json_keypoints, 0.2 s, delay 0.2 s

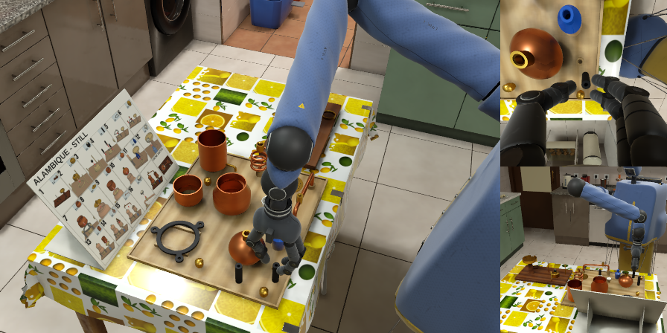R 436 238 85, 0 0 -100, -94 -35 0, 25, tips 0 -24 176, 15 23 178, -15 23 178. Base. Camera -27 792 1046, 52 -53 -67, -71 -71 0
{"arm": {"points": [436.5, 237.6, 205.3, 457.0, 245.7, 85.2, 415.3, 230.2, 85.3], "thumb": [0.0, -24.3, 176.4], "index": [15.2, 22.9, 178.0], "middle": [-15.2, 22.6, 178.0]}, "base": [0.0, 0.0, 0.000]}

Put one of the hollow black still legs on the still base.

{"arm": {"points": [436.3, 236.9, 188.2, 457.0, 245.1, 68.2, 415.1, 229.6, 68.2], "thumb": [0.0, -25.0, 176.9], "index": [15.2, 23.0, 178.0], "middle": [-15.2, 22.5, 178.0]}}
